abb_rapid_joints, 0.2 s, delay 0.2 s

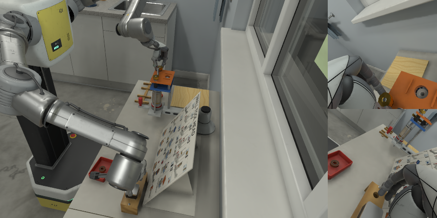R joints 67 69 -86 59 142 -73 -102, 619 -499 121, 0 0 -100, -2 100 0, 58, tips 13 14 134, 25 88 136, 7 88 135, -11 43 72. L joints 108 33 -100 113 87 -96 157, 594 40 289, 0 1 -100, -51 -86 -1, 10, tips 16 -33 134, 16 -71 135, 7 -47 77, -11 -44 69. Torso joints 727. Base. Camera 779 -954 816, -12 78 -61, 98 19 5
T_ROB_R: MoveAbsJ [67.2,68.8,-85.8,59.1,142.0,-73.3,-102.1], vmax, fine, tool0;
T_ROB_R: g_MoveTo 58.0;
T_ROB_R: Set_thumb [12.5,13.8,134.2];
T_ROB_R: Set_index [25.4,88.1,135.6];
T_ROB_R: Set_middle [6.8,87.9,135.3];
T_ROB_R: Set_ring [-10.6,43.4,71.9];
T_ROB_L: MoveAbsJ [107.7,32.6,-99.7,112.7,86.9,-96.2,157.3], vmax, fine, tool0;
T_ROB_L: g_MoveTo 10.0;
T_ROB_L: Set_thumb [15.6,-32.6,134.0];
T_ROB_L: Set_index [16.4,-70.5,135.0];
T_ROB_L: Set_middle [7.2,-47.1,77.1];
T_ROB_L: Set_ring [-10.9,-43.8,68.9];
Set_torso [727.3];
Set_base [0.0,0.0,0.0];

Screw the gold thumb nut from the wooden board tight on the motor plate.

T_ROB_R: MoveAbsJ [67.2,68.7,-85.8,59.0,142.0,-73.4,-102.2], vmax, fine, tool0;
T_ROB_R: g_MoveTo 58.4;
T_ROB_R: Set_thumb [12.4,13.9,134.3];
T_ROB_R: Set_index [25.4,87.8,134.8];
T_ROB_R: Set_middle [6.8,88.2,135.4];
T_ROB_R: Set_ring [-10.6,42.6,71.3];
T_ROB_L: MoveAbsJ [106.0,42.6,-103.6,124.9,63.0,-80.4,129.8], vmax, fine, tool0;
T_ROB_L: g_MoveTo 0.0;
T_ROB_L: Set_thumb [16.5,-46.3,130.3];
T_ROB_L: Set_index [18.0,-57.9,131.5];
T_ROB_L: Set_middle [7.3,-47.2,72.0];
T_ROB_L: Set_ring [-10.9,-44.3,63.9];
Set_base [0.0,0.1,0.0];
